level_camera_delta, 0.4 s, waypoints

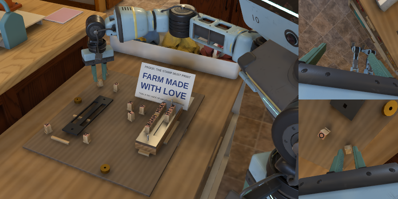R -183 685 1075, 0 100 0, -91 0 -41, 25. L 166 408 234, 0 100 0, -23 0 97, 110. Base. Camera 737, 1 59 81, 100 -2 0

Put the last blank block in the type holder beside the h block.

R500519500500501500500 L500500500 B500500500
